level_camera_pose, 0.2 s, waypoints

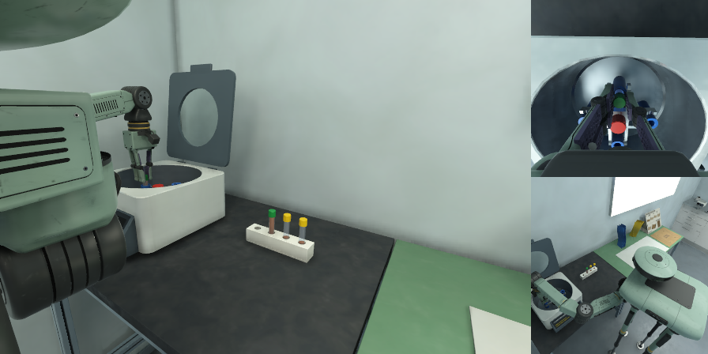R -395 242 834, 0 100 0, 54 0 84, 18. Base. Camera 385, 1 27 96, 100 -2 0
R401560459500600500554500584018 B500500500

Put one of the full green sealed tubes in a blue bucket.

R401560459500600500554500584039
